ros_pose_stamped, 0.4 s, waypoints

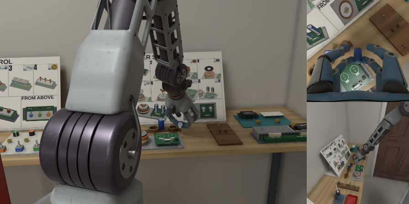R 896 125 67, 54 8 -84, -3 -99 -12, 40, tips 18 -28 147, 18 28 147, -18 16 146, -18 -17 146. Base. Camera -15 -300 476, 81 49 -32, 51 -86 -2
pose: {position: {x: 0.8960, y: 0.1247, z: 0.0668}, orientation: {x: -0.959, y: 0.032, z: -0.277, w: 0.052}}
gripper: {position: 0.0397}
thumb: {thumb_x: 0.0184, thumb_y: -0.0280, thumb_z: 0.1470}
index: {index_x: 0.0184, index_y: 0.0276, index_z: 0.1470}
middle: {middle_x: -0.0184, middle_y: 0.0163, middle_z: 0.1456}
ring: {ring_x: -0.0184, ring_y: -0.0174, ring_z: 0.1456}
base: {forward: 0.0000, left: 0.0000, turn_left: 0.000}

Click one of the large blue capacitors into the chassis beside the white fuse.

pose: {position: {x: 0.8845, y: 0.1348, z: 0.0827}, orientation: {x: -0.992, y: -0.062, z: -0.093, w: 0.067}}
gripper: {position: 0.0399}
thumb: {thumb_x: 0.0184, thumb_y: -0.0282, thumb_z: 0.1470}
index: {index_x: 0.0184, index_y: 0.0279, index_z: 0.1471}
middle: {middle_x: -0.0184, middle_y: -0.0165, middle_z: 0.1268}
ring: {ring_x: -0.0184, ring_y: 0.0159, ring_z: 0.1268}
base: {forward: -0.0002, left: -0.0002, turn_left: 0.000}
